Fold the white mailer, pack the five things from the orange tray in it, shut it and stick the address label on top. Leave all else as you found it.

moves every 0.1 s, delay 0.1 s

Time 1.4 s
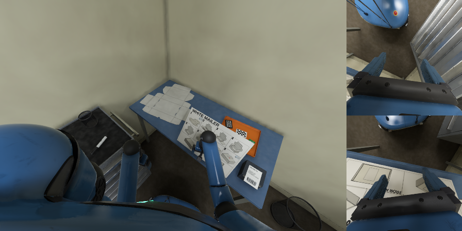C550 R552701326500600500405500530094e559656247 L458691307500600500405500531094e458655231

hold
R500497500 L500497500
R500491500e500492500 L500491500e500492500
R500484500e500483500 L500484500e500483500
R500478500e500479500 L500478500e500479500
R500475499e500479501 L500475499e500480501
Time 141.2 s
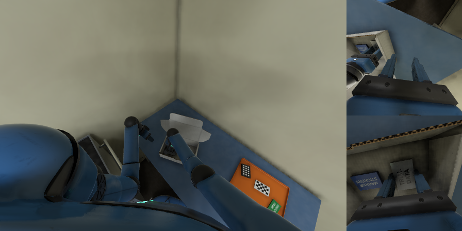C550 R506724346500600500405500533051e536637277 L464697353530595508424519562044e456658271

R500501499500500500515
R500501500500500500514
hold
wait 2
R500499500
R500497499
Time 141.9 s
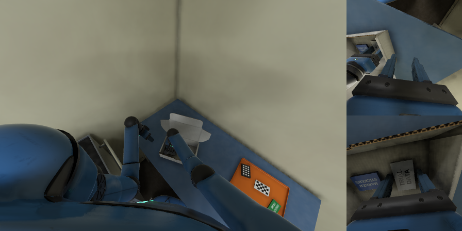C550 R506725346500600500405500533065e536637278 L464697353530595508424519562044e456658271

R501493498
R501484499
R500469499
R502459499499499500504
R509461496499497500500
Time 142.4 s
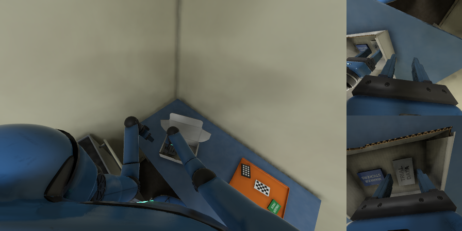C550 R506716345500600501405500533065e538640274 L464697353530595508424519562044e456658271

R519468492500495500505
R532481487500492499500
R543491484499489499503
R548496483499488500500
R550498482500488500504
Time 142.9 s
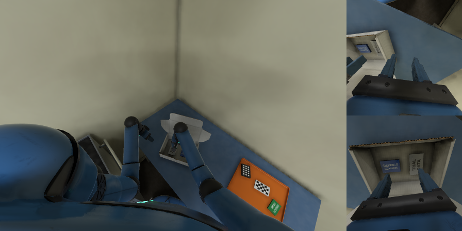C550 R519702340500600500402500520073e546648265 L464697353530595508424519562044e456658271

R550498481500488499500
R550499481499488499500
R549500480499488500500
R548501479500487500500
R547501477500487499500
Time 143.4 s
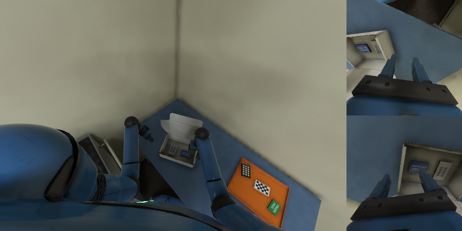C550 R547701330499600500400499497077e557655251 L464697353530595508424519562044e456658271

R546502475500488499505
R547502474500488499500
R547502475499488499500
R546502476499488499500
R546501477500488499505
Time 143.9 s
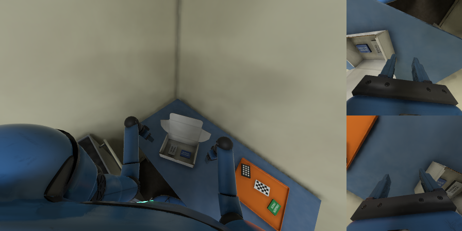C550 R573701316500600500404500473077e563658238 L464697353530595508424519562044e456658272

R547501478500488499497
R547502478500488499500
R547502478500488499500
R547501477499487499500
R548501477499487500500
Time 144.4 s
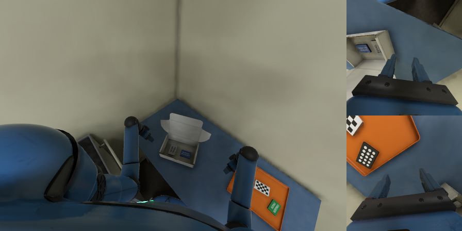C550 R599702304500600501413500451079e565658232 L464697353530595508424519562044e456658271

R549502477500488500500
R548502477500488499500
R548502478499488499500
R546505479499488499500
R543509481500488499500
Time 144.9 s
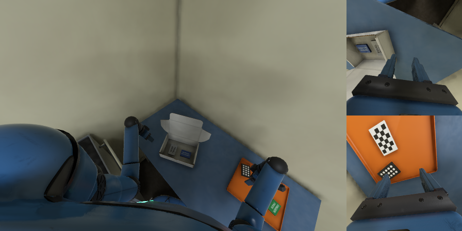C550 R625703291499600500427500432079e570658234 L464697353530595508424519562044e456658271

R538515482500488499500
R533518485500489499500
R524517489500492499500
R515514494500495499500
R507509497499497499500
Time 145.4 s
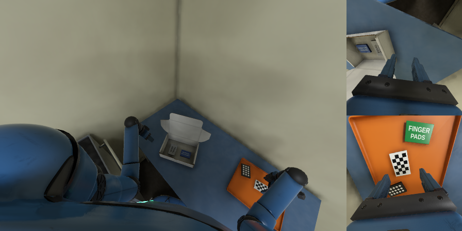C550 R644711282499600501442500418079e578656236 L464697353530595508424519562044e456658271

R502504500
hold
hold
R500500500
hold
